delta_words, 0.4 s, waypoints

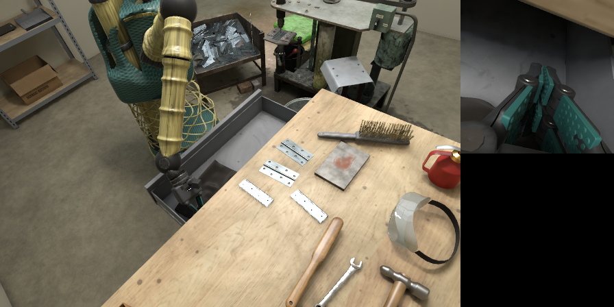R -199 885 444, 44 68 -59, -73 -12 -67, 1. Camera 1673, -10 77 63, 99 13 0

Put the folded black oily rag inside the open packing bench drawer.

R left 14 up 4 away 8 ccw 1 close 1
